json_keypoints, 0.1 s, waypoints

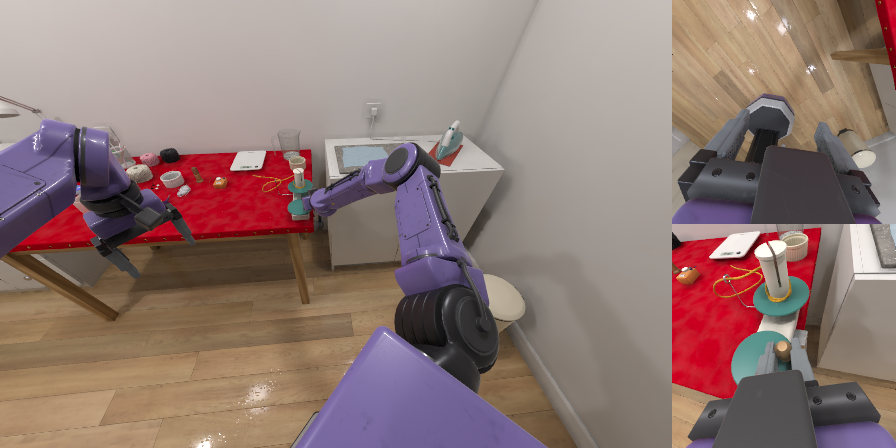R 658 -558 824, 76 -36 -54, -43 -90 0, 22. L 549 -58 1044, 0 0 -100, 0 -100 0, 94. Camera 102 -64 1396, 46 -55 -69, -77 -64 0
{"right": {"points": [566.5, -515.1, 888.6, 666.7, -539.3, 823.8, 648.9, -576.9, 823.7]}, "left": {"points": [549.0, -58.4, 1163.7, 549.0, -115.3, 1043.6, 548.8, -1.3, 1043.7]}}

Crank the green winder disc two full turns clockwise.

{"right": {"points": [564.7, -510.5, 889.3, 663.3, -534.4, 822.4, 647.1, -569.7, 822.5]}, "left": {"points": [549.1, -57.5, 1163.7, 549.2, -114.5, 1043.7, 549.0, -0.5, 1043.8]}}
